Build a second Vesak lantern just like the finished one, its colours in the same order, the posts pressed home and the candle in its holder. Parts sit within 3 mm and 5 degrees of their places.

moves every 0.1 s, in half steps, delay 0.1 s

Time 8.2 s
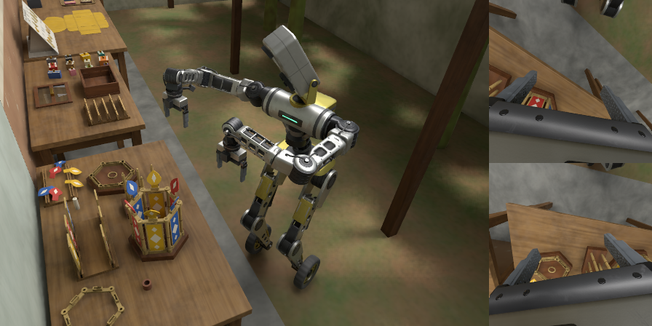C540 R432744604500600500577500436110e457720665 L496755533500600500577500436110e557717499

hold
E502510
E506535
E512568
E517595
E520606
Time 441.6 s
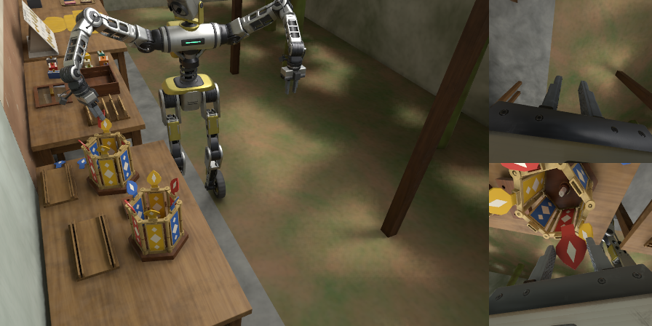C540 R354738596536593507432521570053e337657657 L562733663501600499591500542030e548654730

R566510501527504495500
R564518500526500498500
R551526498521496500500
R539532497515494503500
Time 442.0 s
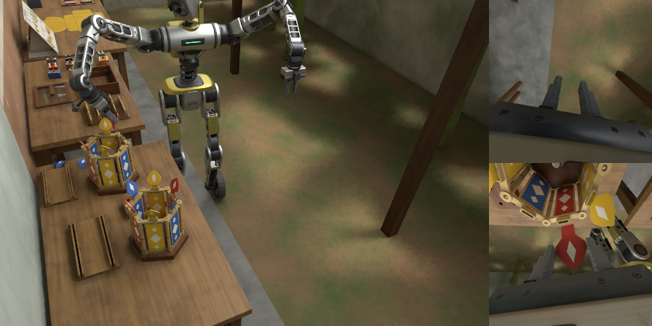C540 R367741596540589524435508575053e346660647 L562733663501600499591500542030e548654730

R524530499511496503500e521526475
R513526500506498503500
R504518500
R501510497
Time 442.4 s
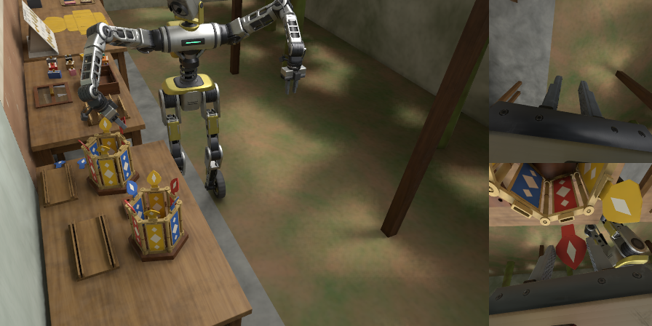C540 R373747596537587533433500574053e351665641 L562733663501600499591500542030e548654730

R499504498
R498504501
hold
hold
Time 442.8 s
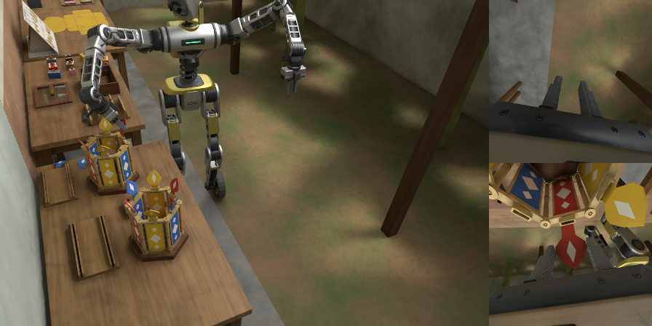C540 R374748595536587533433500574053e352666641 L562733663501600499591500542030e548654730

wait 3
R500502500
hold
R500504500
R498504501
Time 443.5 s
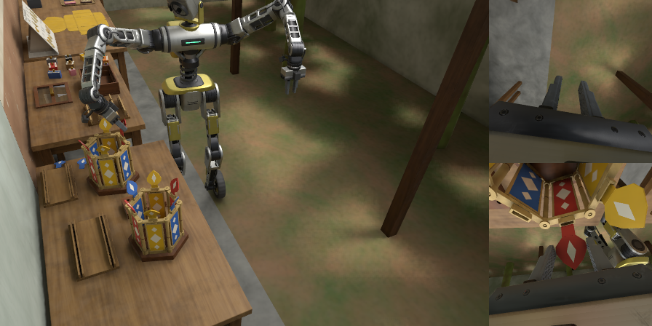C540 R373749595536587533433500574053e352666641 L562733663501600499591500542030e548654730

R498504501
R500504500
hold
hold
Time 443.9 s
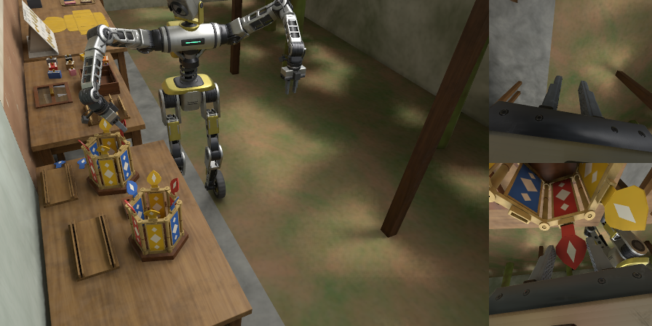C540 R373750596536587533433500574053e351667640 L562733663501600499591500542030e548654730

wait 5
R500502500
R500504500
R500504500
R500504500
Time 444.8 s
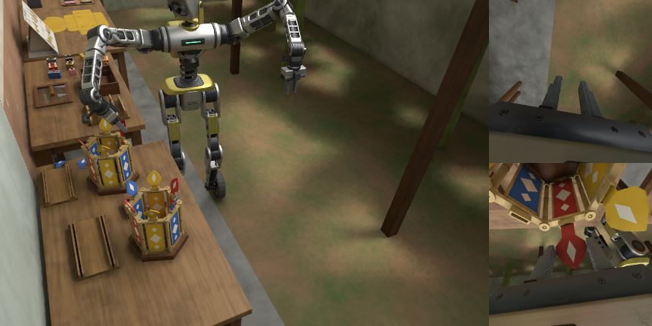C540 R373750596536587533433500574053e352667640 L562733663501600499591500542030e548654730

hold
hold
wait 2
R500502500
R500504500
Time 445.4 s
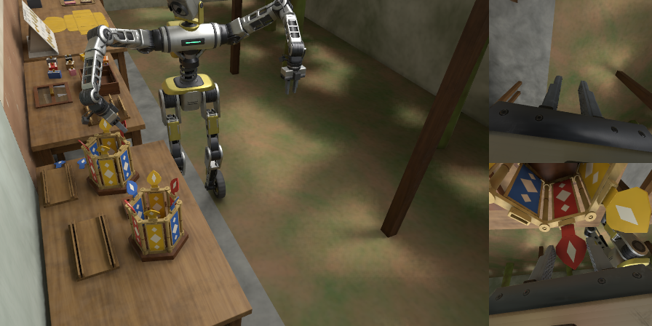C540 R373751596536587533433500574053e352667640 L562733663501600499591500542030e548654730

R500506500
R500506500
R500506500
R500506500
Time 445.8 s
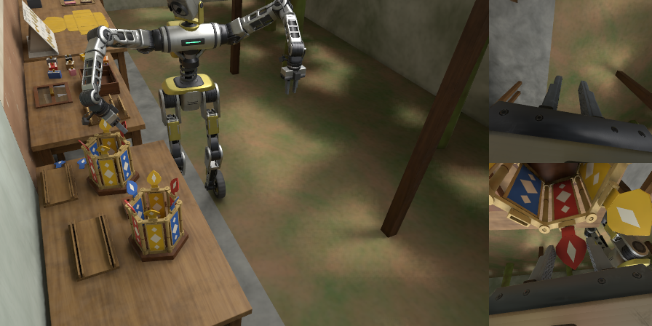C540 R373752596536587533433500574053e352668640 L562733663501600499591500542030e548654730

R500506500
R500506500
R500506500
hold
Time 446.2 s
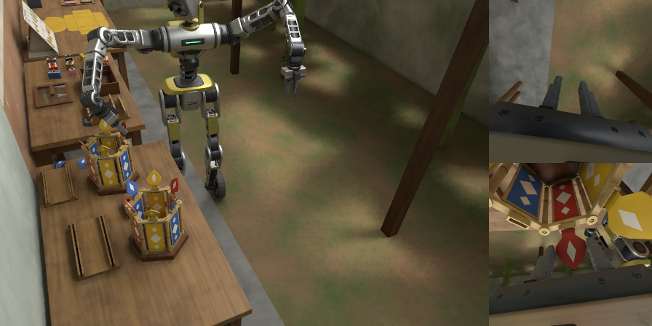C540 R373753596536587533433500574053e352669640 L562733663501600499591500542030e548654730

R500502500
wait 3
R500502500500500500514
R500502500498500501511
hold
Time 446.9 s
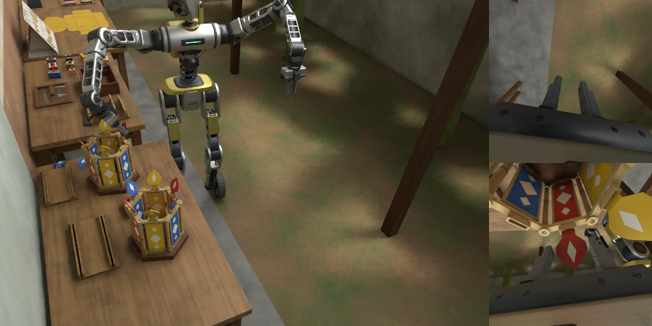C540 R373753596536587533433500574067e352669639 L562733663501600499591500542030e548654730

R500498500500500500500
hold
hold
hold
R500496500
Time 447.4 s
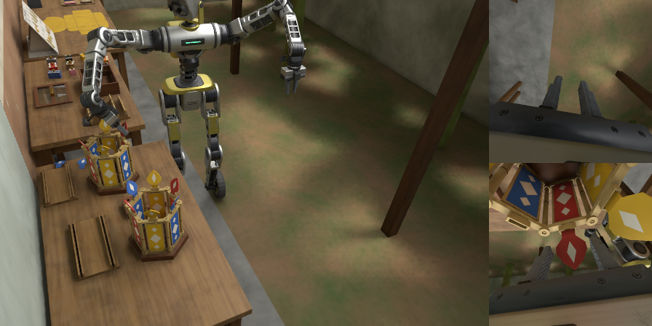C540 R373753596536587533433500574064e352669640 L562733663501600499591500542030e548654730

R497490499
R495482496
R493474495
R490466494
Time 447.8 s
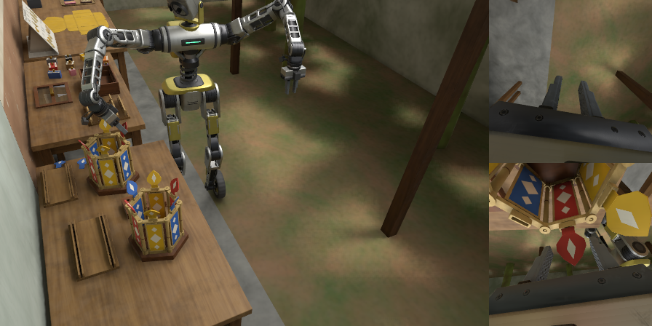C540 R373751595536587533433500574064e351668640 L562733663501600499591500542030e548654730

R486462491496500500500
R475464491491498500500
R460470494484496499500
R444478496477490499500
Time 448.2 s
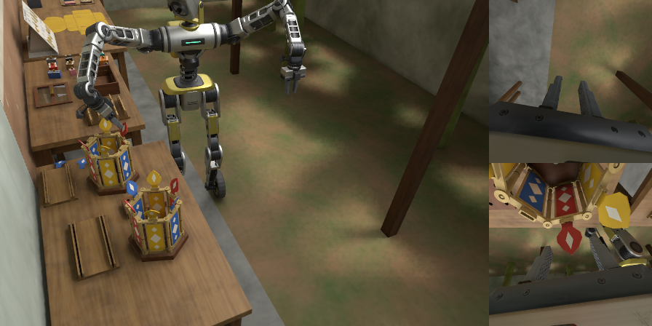C540 R368743593536589529432503573064e350665642 L562733663501600499591500542030e548654730

R431484498472486499500
R424492502470482500500
R423500504470480500500
R422510507473478501500
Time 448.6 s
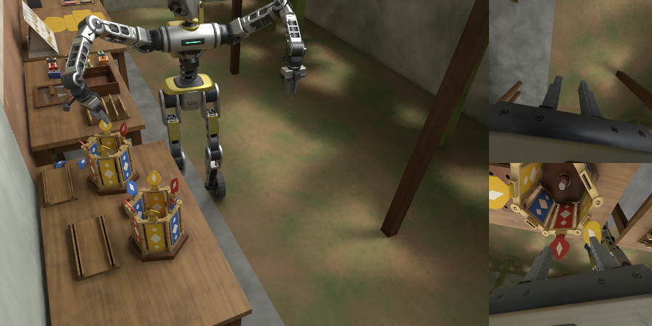C540 R354740593534593514424518563064e340662651 L562733663501600499591500542030e548654730

R423518509474476502500
R424530511475474504500
R425540512476474506500
R428546513477474508500
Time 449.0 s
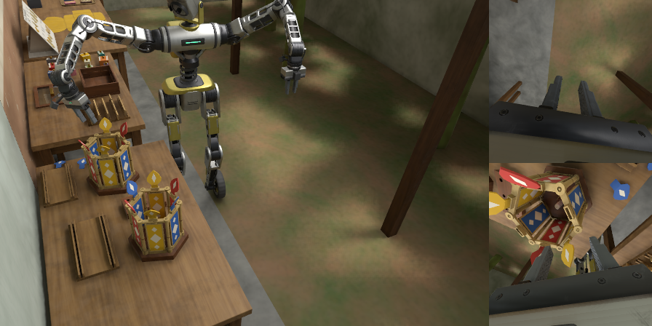C540 R338745595531595502414527544064e329665660 L562733663501600499591500542030e548654730

R430548512477476508500
R432552513477476508500
R432556513478476509500
R431558511479476511500
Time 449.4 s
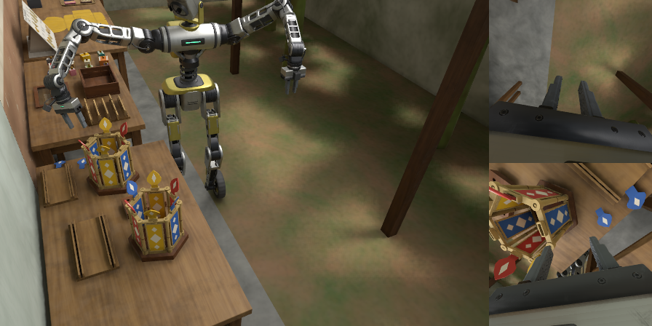C540 R323756598527596491407528522064e321672667 L562733663501600499591500542030e548654730

R431558511479478511500
R434558512479478511500
R436560511477480512500
R437562509477480512500
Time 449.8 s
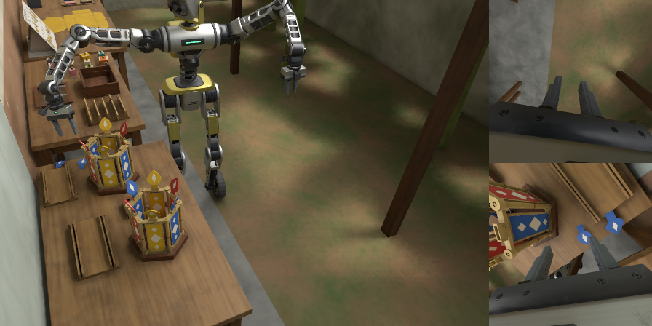C540 R309768601522595480403523502064e317680671 L562733663501600499591500542030e548654730

R437562509477480512500
R441564508475482513500
R445564507475482513500
R450568504475484513500
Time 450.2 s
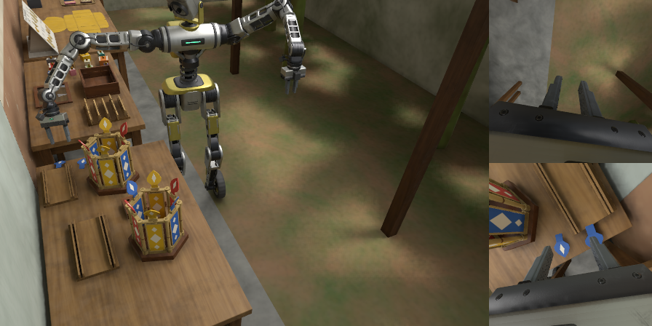C540 R296782603517592466402513486064e314688673 L562733663501600499591500542030e548654730

R458570502476486510500
R469568501481488510500
R479564500486492507500
R491554500493496504500
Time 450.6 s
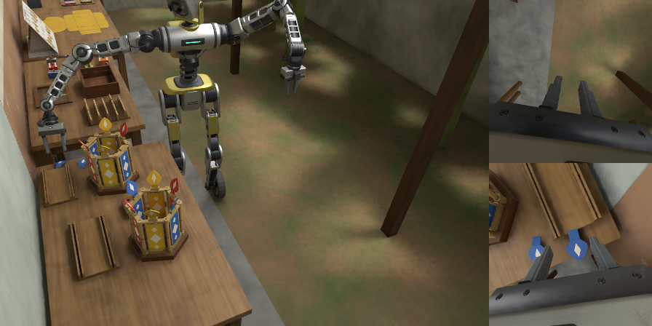C540 R288796603515587454403503475064e315702673 L562733663501600499591500542030e548654730

R497542499
R499528498
R500518500
hold
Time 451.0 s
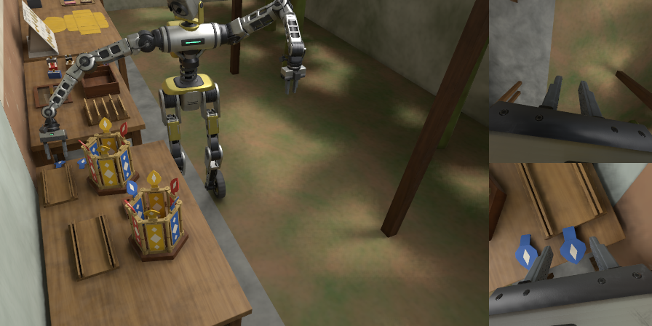C540 R287804603515587452404502474064e317713672 L562733663501600499591500542030e548654730

hold
hold
R500502500
R500506500
R501512502500498500500
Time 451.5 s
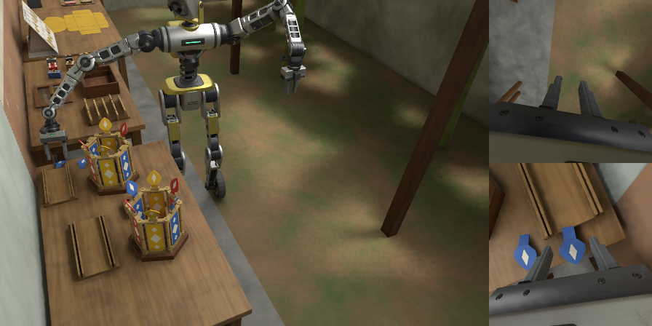C540 R287805603514587452404502474064e318714672 L562733663501600499591500542030e548654730

R501516502
R498520501
R501520502
R501518502
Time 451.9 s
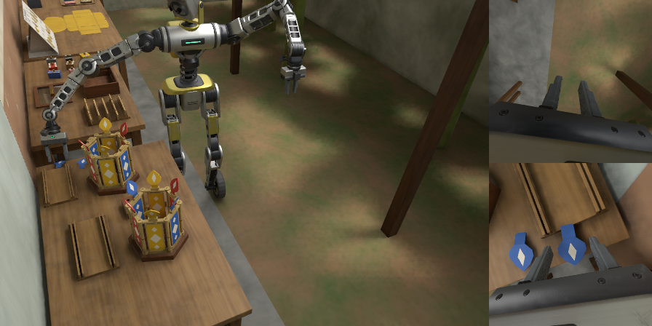C540 R287808603515587452404502473064e319718671 L562733663501600499591500542030e548654730

R500514500
R500512500
R500510500
R500510500
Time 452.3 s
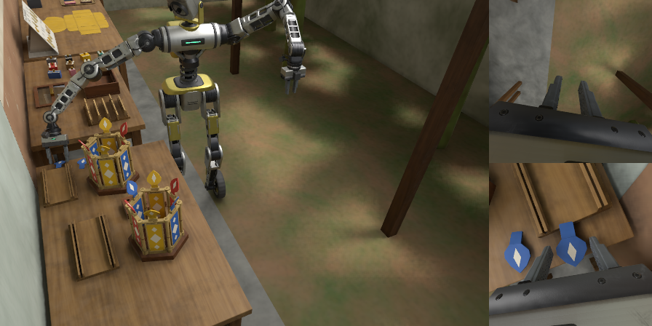C540 R287811603515587452404502473064e322722670 L562733663501600499591500542030e548654730

R500508500
R499506498
hold
hold
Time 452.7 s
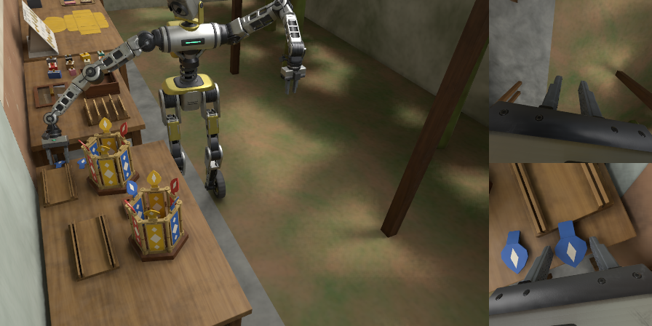C540 R287813603515587452404502473064e324725669 L562733663501600499591500542030e548654730

R498500501
hold
hold
R502500499499500498496
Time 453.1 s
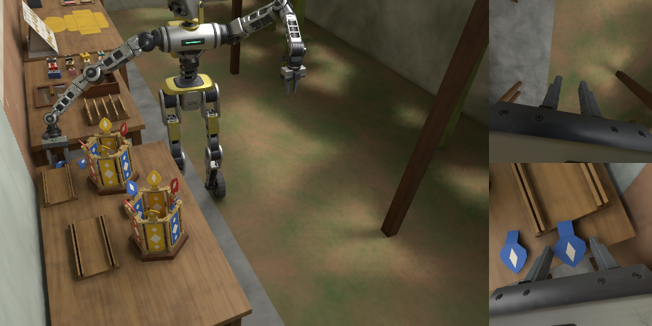C540 R287813603515587452404501473064e324726669 L562733663501600499591500542030e548654730

hold
R500500500500500500496
hold
R498500501500500500496
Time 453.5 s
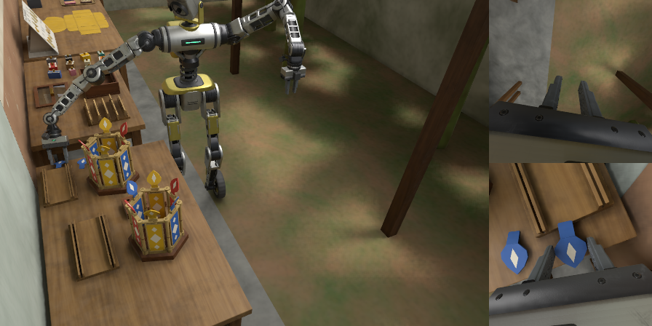C540 R287813603515586452404502473056e325726669 L562733663501600499591500542030e548654730

hold
R502500499500500500496
hold
R500500500500500500496
